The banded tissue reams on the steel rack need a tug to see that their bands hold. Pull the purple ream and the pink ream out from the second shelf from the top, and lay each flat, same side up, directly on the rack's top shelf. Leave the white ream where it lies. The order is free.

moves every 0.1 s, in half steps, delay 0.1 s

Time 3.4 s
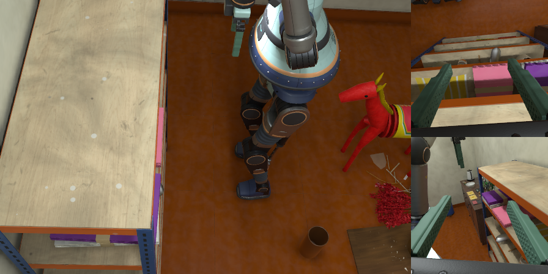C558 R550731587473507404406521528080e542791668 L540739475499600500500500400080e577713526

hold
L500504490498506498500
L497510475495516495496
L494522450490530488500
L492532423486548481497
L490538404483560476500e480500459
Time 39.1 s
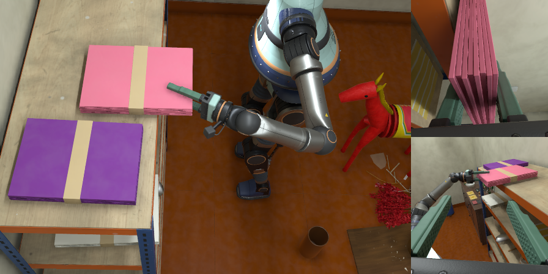C558 R550732587473507404406521528080e542791668 L496763452409500542500400500030e612798436

L504494501503500507500
L504494501503500507500
L502494500
L502494502503500507500
L502494502
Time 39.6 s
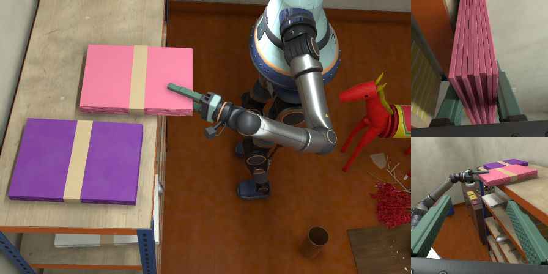C558 R550732587473507404406521528080e542791668 L496763452409499542501400500030e613799436

hold
hold
hold
L504492503
L504492503503500507500
hold
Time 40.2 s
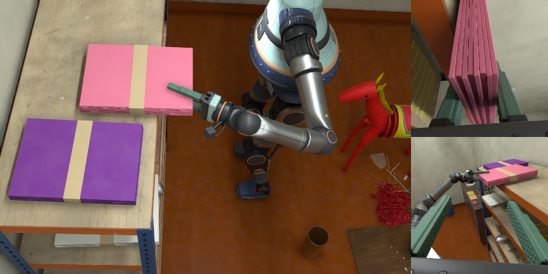C558 R550732587473507404406521528080e542791668 L496763452409498542502400499030e613799436

hold
L502496500
L502500500
L502504500
L502506502
L502506502
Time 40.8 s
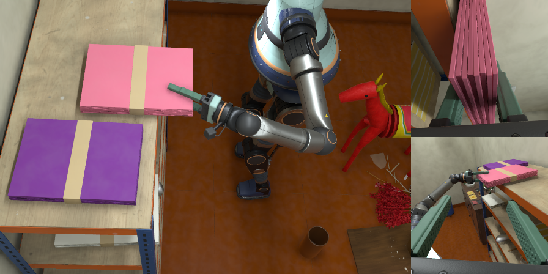C558 R550732587473507404406521528080e542791668 L496765452409498542502400499030e613800437

L502506502
L502506500
L502506500
L502506502
L502510502
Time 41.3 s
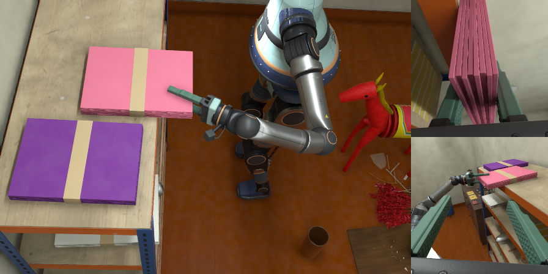C558 R550731587473507404406521528080e542791668 L496767452409497542503400500030e614802437

L502498500
L500496500
hold
hold
hold
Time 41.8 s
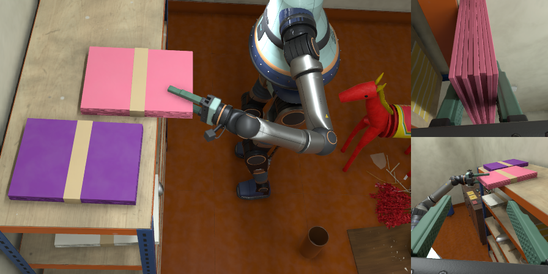C558 R550732587473507404406521528080e542791668 L496767452409497542503400500030e614801437

hold
L500498500503500505500
hold
hold
hold
L500500500501500496516
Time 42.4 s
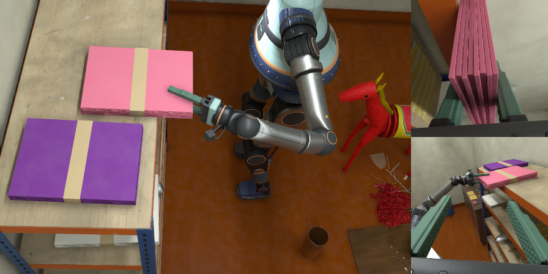C558 R550731587473507404406521528080e542791668 L496767452409497542503400500030e614801437

L502500500501500496520
L506502501500502498500
L514500503
L536498503500506498500
L560500504500510498500
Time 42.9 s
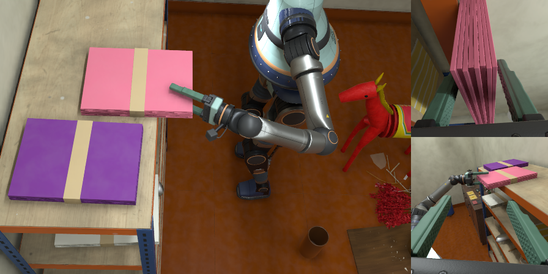C558 R550732587473507404406521528080e542791668 L500767453410500543500400500050e615802438

L578500506500512500500
L584498509498514500500
L574490518496518497500
L555478528495520493500
L525466538494522489500
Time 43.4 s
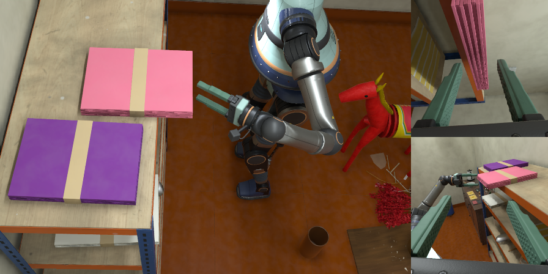C558 R550731587473507404406521528080e542791668 L519764456417503555498400502050e621808442

L499464543490520488500
L481474531493514492500
L471488512
L463496502500500500500
L455498501500498500500
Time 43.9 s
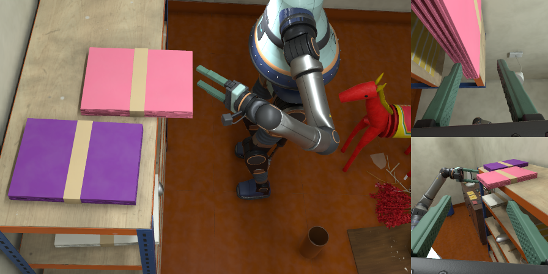C558 R550731587473507404406521528080e542791668 L514759463423510563492401507050e614799437

L447500501500494500500
L439500499500490500500
L435502499500490500500
L435500499500490500500
L435500499500490500500
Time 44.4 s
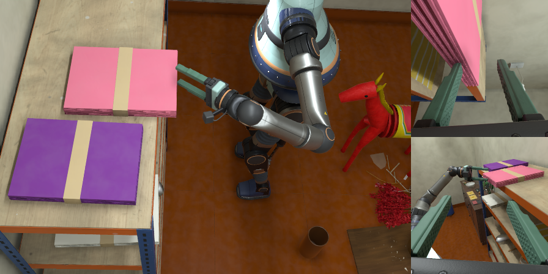C558 R550731587473507404406521528080e542791668 L499759463419511558491401506050e607791434

L434500501500490500500
L434500501500490502500
L437502499500490502500
L447502499500490500500
L461502500
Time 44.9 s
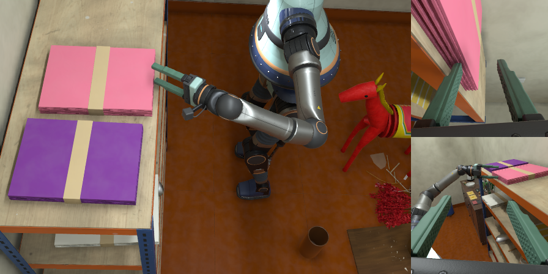C558 R550731587473507404406521528080e542791668 L483759463414511551491401506050e599782433

L478502499500496500500
hold
hold
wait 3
L500502500
L498502500
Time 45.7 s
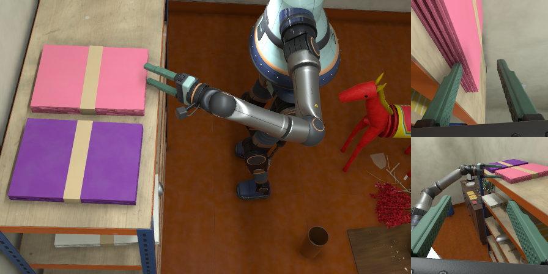C558 R550731587473507404406521528080e542791668 L480759463414511549491401505050e598781433

hold
hold
hold
L510500492500500500509
L524498483500500500517
L545494469
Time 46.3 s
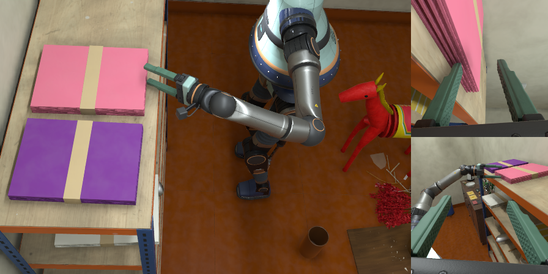C558 R550732587473507404406521528080e542791668 L482759461414511549491401505054e600783433

L562492458500500500517e534536503
L571492452e540532504
L574492450500500500505e535536507
L571492452e529534508
L565492454
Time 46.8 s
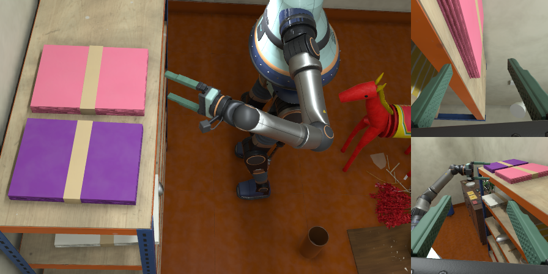C558 R550731587473507404406521528080e542791668 L499757449413510549491401505080e609793434

L550496466
L533494478
L515498489
hold
hold
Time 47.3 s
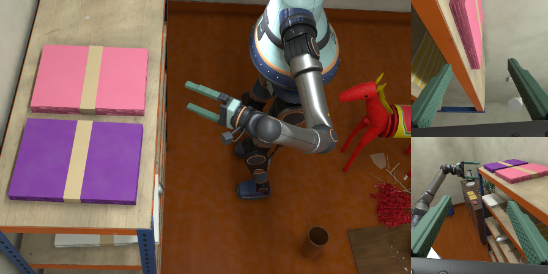C558 R550731587473507404406521528080e542791668 L509756442413510549491401505080e611796435

hold
hold
hold
L500500500
hold
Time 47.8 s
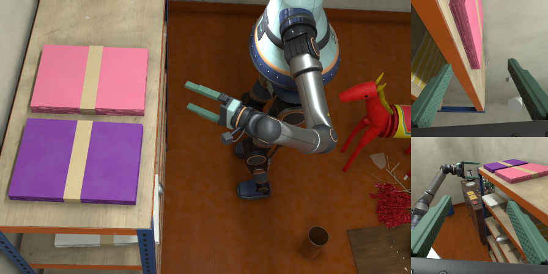C558 R550731587473507404406521528080e542791668 L509756443413510549491401505080e611795435

hold
hold
hold
hold
hold
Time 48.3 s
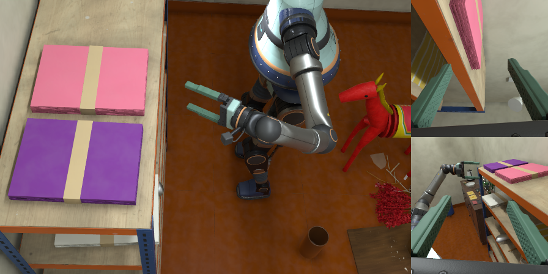C558 R550731587473507404406521528080e542791668 L509756443414510549491401505080e611795435

done
